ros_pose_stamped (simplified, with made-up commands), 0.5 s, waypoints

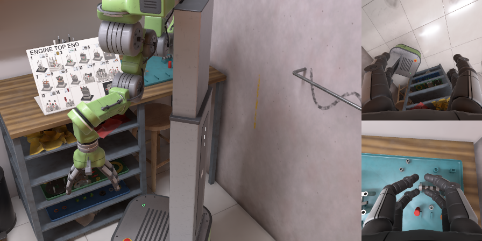R 199 -733 912, 48 -39 -79, -62 -78 1, 10, tips 18 -13 147, 18 13 147, -18 13 146, -18 -12 147. L 96 469 924, 0 0 -100, 93 37 0, 126, tips 18 74 147, 18 -74 147, -18 -74 147, -18 74 147. Base. Camera -377 1327 1782, 19 -82 -54, -97 -24 2
right_pose: {position: {x: 0.1993, y: -0.7332, z: 0.9121}, orientation: {x: 0.893, y: -0.312, z: 0.305, w: 0.110}}
right_gripper: {position: 0.0096}
right_thumb: {thumb_x: 0.0184, thumb_y: -0.0128, thumb_z: 0.1467}
right_index: {index_x: 0.0184, index_y: 0.0129, index_z: 0.1467}
right_middle: {middle_x: -0.0184, middle_y: 0.0129, middle_z: 0.1463}
right_ring: {ring_x: -0.0184, ring_y: -0.0125, ring_z: 0.1466}
left_pose: {position: {x: 0.0962, y: 0.4693, z: 0.9236}, orientation: {x: 0.560, y: 0.828, z: -0.001, w: 0.001}}
left_gripper: {position: 0.1261}
left_thumb: {thumb_x: 0.0184, thumb_y: 0.0740, thumb_z: 0.1466}
left_index: {index_x: 0.0184, index_y: -0.0741, index_z: 0.1465}
left_middle: {middle_x: -0.0184, middle_y: -0.0741, middle_z: 0.1465}
left_ring: {ring_x: -0.0184, ring_y: 0.0741, ring_z: 0.1465}
base: {forward: 0.0000, left: 0.0000, turn_left: 0.000}

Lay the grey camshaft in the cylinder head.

right_pose: {position: {x: 0.1993, y: -0.7338, z: 0.9117}, orientation: {x: 0.893, y: -0.312, z: 0.305, w: 0.109}}
right_gripper: {position: 0.0100}
right_thumb: {thumb_x: 0.0184, thumb_y: -0.0130, thumb_z: 0.1464}
right_index: {index_x: 0.0184, index_y: 0.0133, index_z: 0.1462}
right_middle: {middle_x: -0.0184, middle_y: 0.0133, middle_z: 0.1464}
right_ring: {ring_x: -0.0184, ring_y: -0.0126, ring_z: 0.1462}
left_pose: {position: {x: 0.0961, y: 0.4688, z: 0.9240}, orientation: {x: 0.560, y: 0.828, z: 0.000, w: 0.001}}
base: {forward: 0.0171, left: 0.0169, turn_left: -0.087}
